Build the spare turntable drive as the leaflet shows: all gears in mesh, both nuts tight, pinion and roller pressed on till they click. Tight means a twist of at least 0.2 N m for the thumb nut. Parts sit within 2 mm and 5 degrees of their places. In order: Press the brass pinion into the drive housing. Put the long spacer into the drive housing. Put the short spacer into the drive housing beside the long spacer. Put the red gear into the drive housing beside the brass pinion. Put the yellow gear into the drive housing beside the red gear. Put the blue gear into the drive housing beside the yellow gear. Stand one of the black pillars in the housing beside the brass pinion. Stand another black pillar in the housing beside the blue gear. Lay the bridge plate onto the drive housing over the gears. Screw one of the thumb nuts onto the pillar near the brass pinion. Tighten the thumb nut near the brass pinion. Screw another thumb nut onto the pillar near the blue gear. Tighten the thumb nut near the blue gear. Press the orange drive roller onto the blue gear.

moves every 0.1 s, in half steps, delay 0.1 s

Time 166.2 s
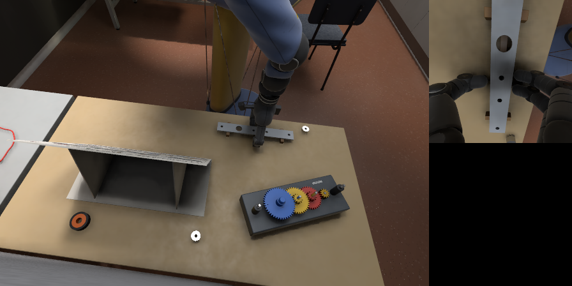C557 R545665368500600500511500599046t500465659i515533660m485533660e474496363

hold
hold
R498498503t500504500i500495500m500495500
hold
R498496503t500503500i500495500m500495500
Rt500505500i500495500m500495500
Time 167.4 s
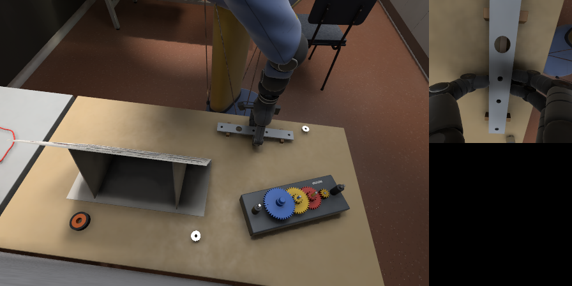C557 R545665368500600500511500599033t500471658i515526660m485526660e474495363

Rt500510496i500491497m500492497
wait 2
R501488503
R502478501
R500466500
R501456498e510454515
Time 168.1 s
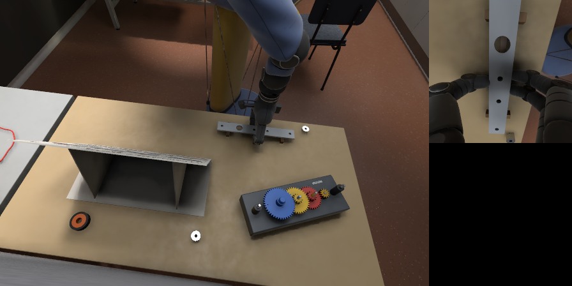C557 R545661368500600500511500599033t500471658i515526660m485526660e475491365

R503446495
R506440490
R508436482500498500500
R509436473500494500500
R511440462500490500500
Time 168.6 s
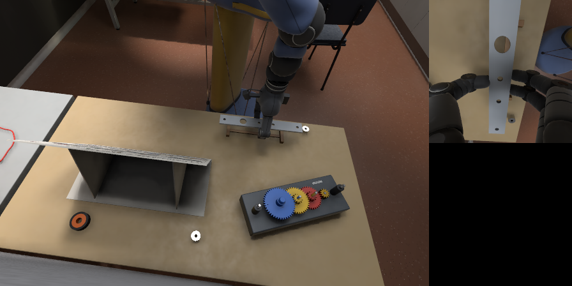C557 R547646363500600500509500600033t500471658i515526660m485526660e477476371

R516446454500488500500
R519452448500488500500e513474510
R520460447502488501500e515482502
R520464442500488500500e515490497
R519468439500488500500
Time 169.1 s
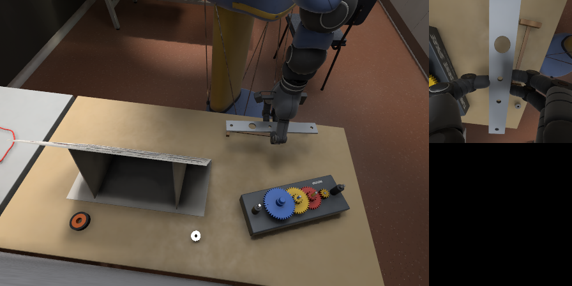C557 R552635348500600500498500600033t500471658i515526660m485526660e480469374

R520474438500488500500
R523480437498488499500
R524488435498486499500
R523494437498486499500
R524498435497488501500e535518472
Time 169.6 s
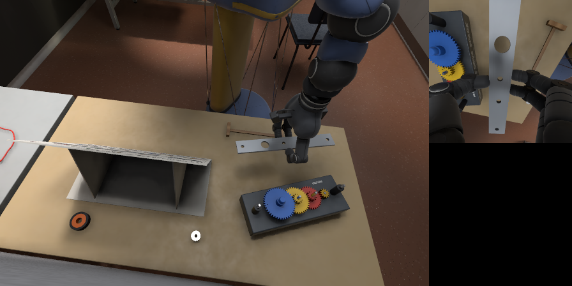C557 R558631330500600501485499599033t500471658i515526660m485526660e486470370

R522500434497488501500e538518471
R520502438500490500500e534520474
R516500445498492499500
R512500451
R511498462498498499500
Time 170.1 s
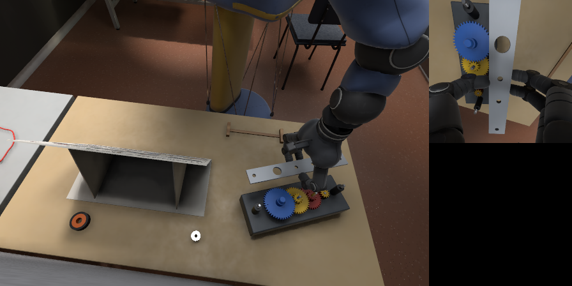C557 R563632314500600500477500597033t500471658i515526660m485526660e495473364

R507500472
R507498481
hold
hold
R498496503
